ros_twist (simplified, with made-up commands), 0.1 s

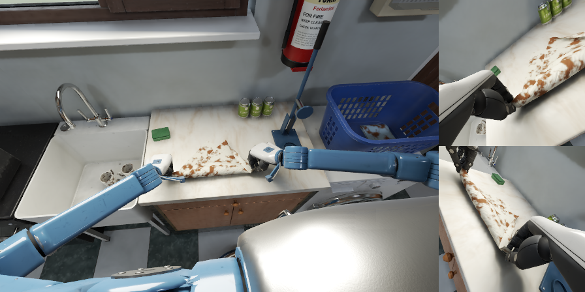R 553 -37 950, 0 1 -100, 86 50 1, 0, tips 20 60 177, 30 82 177, 5 80 179, -18 75 173, -39 78 155. L 547 379 946, 0 0 -100, -100 0 0, 0, tips 18 -70 174, 25 -81 180, 4 -70 178, -18 -70 172, -40 -73 155. Camera 122 185 1791, 56 -5 -82, -9 -100 0

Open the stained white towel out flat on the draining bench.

right_twist: {linear: {x: 0.000, y: 0.000, z: 0.000}, angular: {x: 0.00, y: 0.00, z: 0.00}}
right_gripper: {position: 0.000}
right_thumb: {thumb_x: 0.000, thumb_y: 0.000, thumb_z: 0.000}
right_index: {index_x: 0.000, index_y: 0.000, index_z: 0.000}
right_middle: {middle_x: 0.000, middle_y: 0.000, middle_z: 0.000}
right_ring: {ring_x: 0.000, ring_y: 0.000, ring_z: 0.000}
right_little: {little_x: 0.000, little_y: 0.000, little_z: 0.000}
left_twist: {linear: {x: 0.000, y: 0.000, z: 0.000}, angular: {x: 0.00, y: 0.00, z: 0.00}}
left_gripper: {position: 0.000}
left_thumb: {thumb_x: 0.000, thumb_y: 0.000, thumb_z: 0.000}
left_index: {index_x: 0.000, index_y: 0.000, index_z: 0.000}
left_middle: {middle_x: 0.000, middle_y: 0.000, middle_z: 0.000}
left_ring: {ring_x: 0.000, ring_y: 0.000, ring_z: 0.000}
left_little: {little_x: 0.000, little_y: 0.000, little_z: 0.000}
